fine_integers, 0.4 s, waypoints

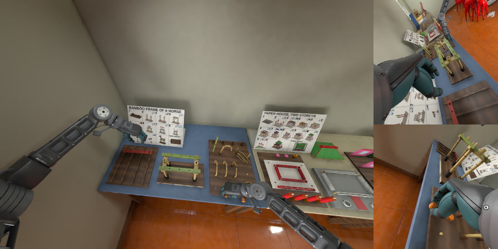R 417 -215 27, -2 1 -100, 26 96 0, 11, tips 15 33 124, 24 61 125, 7 56 125, -10 41 61. L 579 307 282, 0 1 -100, -10 100 1, 36, tips 15 -21 125, 24 -72 125, 6 -72 125, -10 -40 66. Base. Camera 237 7 855, 64 6 -76, 9 -100 0
41710,-21528,2668,-4140,-30938,-55,1060,1488,3314,12408,2353,6128,12506,665,5618,12477,-1002,4092,6104,57904,30674,28192,1497,-31364,-82,3620,1490,-2122,12467,2397,-7246,12531,619,-7238,12526,-964,-3989,6584,0,0,0

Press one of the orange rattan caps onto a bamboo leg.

41838,-21438,11513,-4146,-30968,-48,0,1587,3805,12307,2354,5852,12418,656,5526,12448,-1001,4108,6005,57904,30653,28212,1498,-31365,-80,3611,1504,-2116,12466,2396,-7251,12529,617,-7205,12522,-966,-4002,6528,1,-4,1
